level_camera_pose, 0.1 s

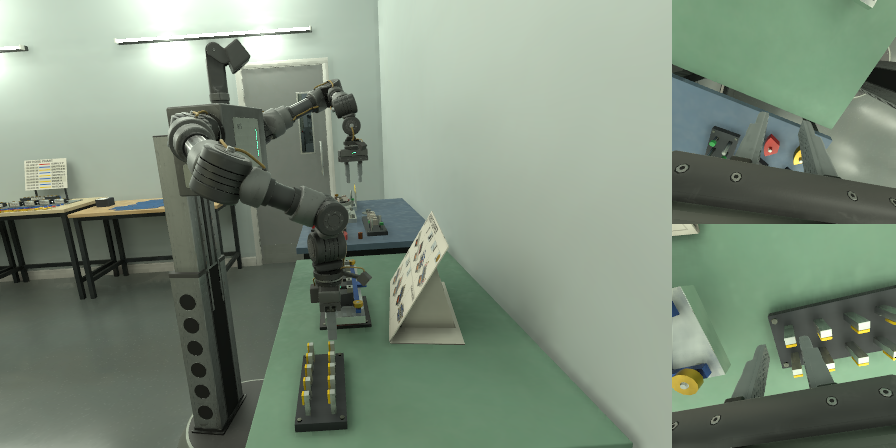R -38 457 848, 0 100 0, 2 0 -100, 36. L 61 190 1558, 0 100 0, -98 0 -20, 36. Base. Camera 552, -1 23 97, 100 6 0
R491614462500600500502500400036 L515548639500600500402500480036 B500500500

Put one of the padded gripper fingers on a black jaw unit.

R490615462500600500501500400036 L515548640
